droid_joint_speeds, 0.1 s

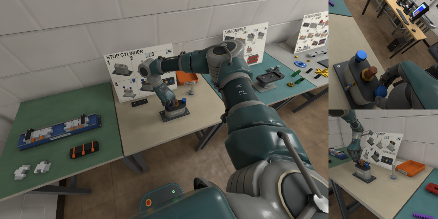R joints 89 29 -114 74 104 -102 -168, 512 -190 121, 0 0 -100, -86 -52 0, 18, tips 14 30 124, 24 63 125, 7 65 125, -10 43 56, -22 42 51. Torso joints 810. Base. Head -20 55. Camera 122 -28 670, 54 -20 -82, -34 -94 0

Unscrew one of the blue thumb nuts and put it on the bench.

[0.01, 0.04, 0.06, 0.01, 0.10, -0.02, 0.17, 0.96, 0.000, -0.029, 0.010, -0.001, 0.015, 0.001, 0.000, 0.000, 0.000, 0.000, 0.000, 0.000, 0.000, 0.000, 0.000, 0.001, 0.000, 0.000, 0.00, 0.00, 0.00]
